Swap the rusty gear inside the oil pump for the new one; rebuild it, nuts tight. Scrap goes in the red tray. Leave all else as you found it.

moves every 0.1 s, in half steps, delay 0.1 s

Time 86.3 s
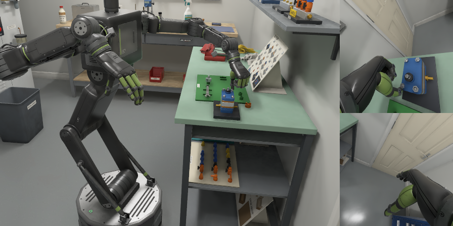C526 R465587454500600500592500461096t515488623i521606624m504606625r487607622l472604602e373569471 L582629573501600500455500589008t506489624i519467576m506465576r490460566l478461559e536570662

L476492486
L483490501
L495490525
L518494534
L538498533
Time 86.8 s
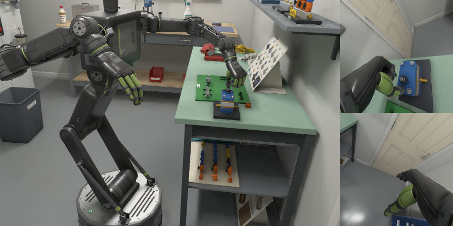C526 R465587453500600500592500461096t515488623i521606624m504606625r487607622l472604602e373569471 L579627574500600500455500589006t515487625i519467576m506465576r490460566l478461559e536569664

L536506512
L519508489
L495504481
L477500485
L473498486
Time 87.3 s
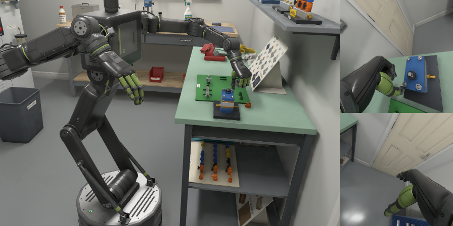C526 R465587453500600500592500461096t515488623i521606624m504606625r487607622l472604602e373569471 L584629574500600500455500589007t513488624i519467576m506465576r490460566l478461559e536570662

L476496484
L476494484
L480490488
L485490504
L495492525
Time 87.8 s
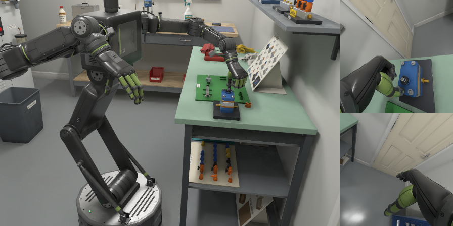C526 R465587453500600500592500461096t515488623i521606624m504606625r487607622l472604602e373569471 L578628571500600500455500589007t515488625i519467576m506465576r490460566l478461559e536570662

L517494533
L537498532e500494503
L536504512
L521506491
L500506484
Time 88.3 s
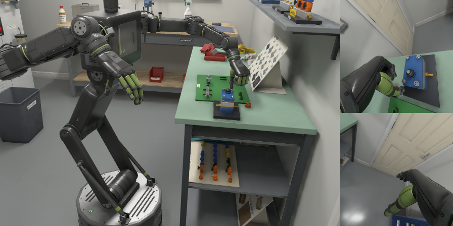C526 R465587454500600500592500461096t515488623i521606624m504606625r487607622l472604602e373569470 L584628576500600500455500589006t515487625i519467576m506465576r490460566l478461559e536569663

L484502490
L479498494
L481498495
L485498497
L489498496
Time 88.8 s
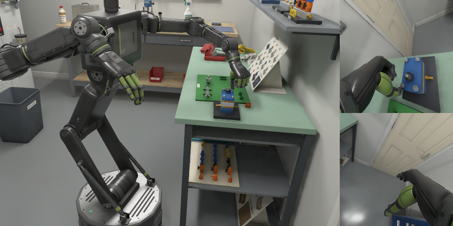C526 R465587454500600500592500461096t515488623i521606624m504606625r487607622l472604602e373569471 L582629574500600500455500589008t510489624i519467576m506465576r490460566l478461559e536570662

hold
hold
L495498491
L491498486
L484494484
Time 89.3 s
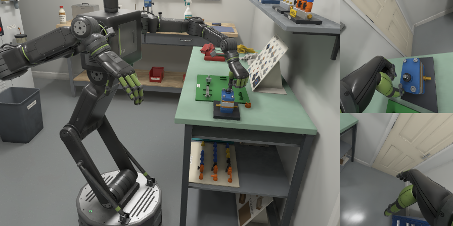C526 R465587453500600500592500461096t515488623i521606624m504606625r487607622l472604602e373569470 L581629573500600500455500589012t512493624i519467576m506465576r490460566l478461559e537570661

L481490490
L483488504
L495490525
L517494533
L537498532
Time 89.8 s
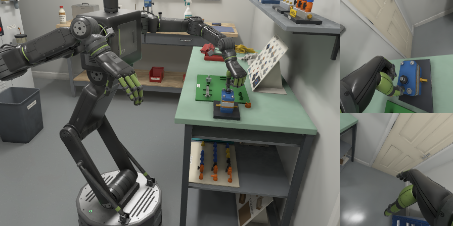C526 R465587453500600500592500461096t515488623i521606624m504606625r487607622l472604602e373569470 L579627574500600500455500589006t515487625i519467576m506465576r490460566l478461559e536569664

L536506512
L521508491
L500504484
L484500490
L479498494
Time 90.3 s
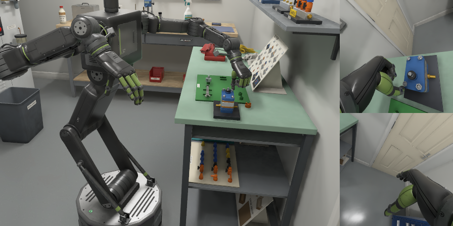C526 R465587453500600500592500461096t515488623i521606624m504606625r487607622l472604602e373569470 L585629574500600500455500589006t515487625i519467576m506465576r490460566l478461559e536570662

L481498495
L485498494
hold
hold
hold
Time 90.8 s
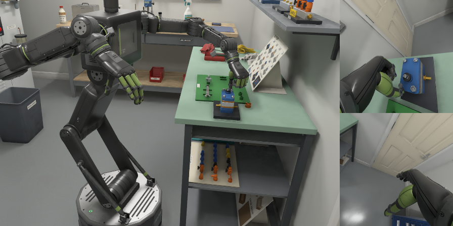C526 R465587454500600499592500461096t515488623i521606624m504606625r487607622l472604602e373569471 L581629574500600500455500589010t512491624i519467576m506465576r490460566l478461559e536570662

L495498494
L490496488
L484494484
L483492488e503488495
L485488504e498488510
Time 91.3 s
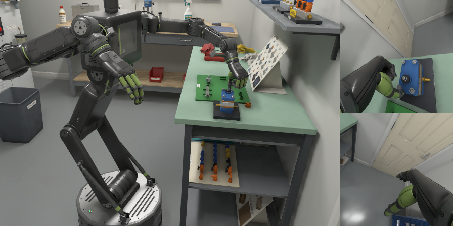C526 R465587454500600500592500461096t515488623i521606624m504606625r487607622l472604602e373569471 L579629571500600500455500589010t514491625i519467576m506465576r490460566l478461559e537569661

L493490526
L515494534
L537498532
L536504512
L521508491
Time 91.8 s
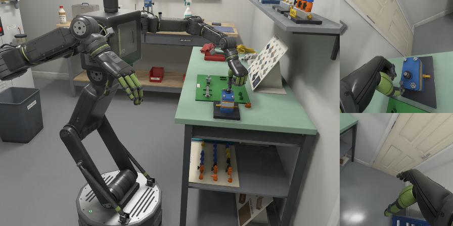C526 R465587454500600500592500461096t515488623i521606624m504606625r487607622l472604602e373569470 L583627577500600500455500589006t515487625i519467576m506465576r490460566l478461559e536569663

L500506484
L485500489
L479498494
L481498495
L485498497
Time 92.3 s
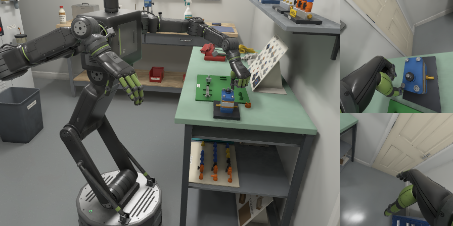C526 R465587453500600500592500461096t515488623i521606624m504606625r487607622l472604602e373569471 L583629574500600500455500589007t510488624i519467576m506465576r490460566l478461559e536570662

L489498496
hold
hold
L493496504
L485494510
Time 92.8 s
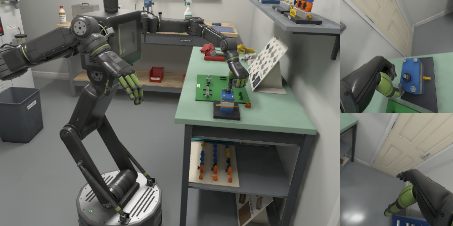C526 R465587453500600500592500461096t515488623i521606624m504606625r487607622l472604602e373569471 L581629574500600500455500589010t513491624i519467576m506465576r490460566l478461559e536570663

L487492513
L493492514
L496494508
hold
hold
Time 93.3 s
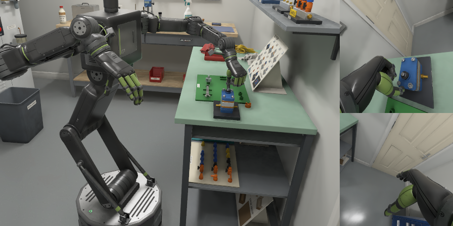C526 R465587453500600500592500461096t515488623i521606624m504606625r487607622l472604602e373569471 L579628575500600500455500589006t515487625i519467576m506465576r490460566l478461559e535569665

L500498503
L501498504
L516498510
L529498513
L527502501
L517506486
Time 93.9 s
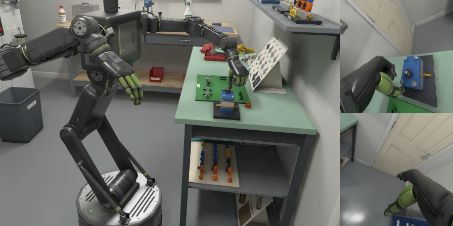C526 R465587453500600500592500461096t515488623i521606624m504606625r487607622l472604602e373569470 L583628577500600500455500589006t515487625i519467576m506465576r490460566l478461559e536570663

L496504483e506496485
L478500487
L473496486
L476498484
L477494482
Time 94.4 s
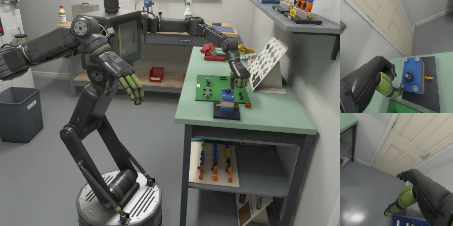C526 R465587453500600500592500461096t515488623i521606624m504606625r487607622l472604602e373569471 L582629574501600500455500589008t508489624i519467576m506465576r490460566l478461559e536569662

L480492488
L484490503
L495490525
L518492534
L538498533
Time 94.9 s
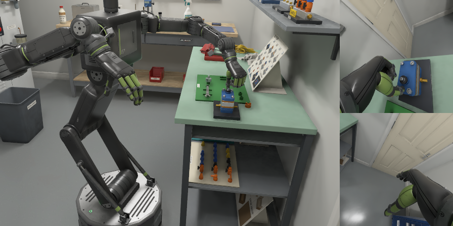C526 R465587453500600500592500461096t515488623i521606624m504606625r487607622l472604602e373569470 L579627574500600500455500589006t515487625i519467576m506465576r490460566l478461559e536569664

L536506512
L519510489
L499506483
L484500490
L479496494
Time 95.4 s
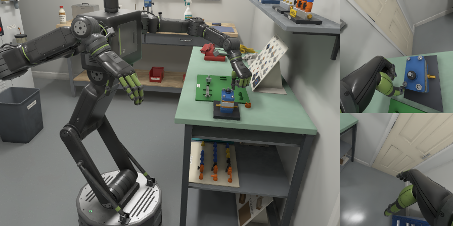C526 R465587453500600500592500461096t515488623i521606624m504606625r487607622l472604602e373569470 L584629574500600500455500589006t514487625i519467576m506465576r490460566l478461559e536570662

L481498495
L485498497
L489498496
hold
hold
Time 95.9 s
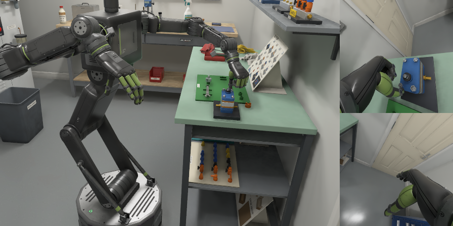C526 R465587454500600499592500461096t515488623i521606624m504606625r487607622l472604602e373569471 L581629574500600500455500589009t512490624i519467576m506465576r490460566l478461559e536570662

L495498491
L491496486
L486494486e504492492
L481492490e502490499
L484490506
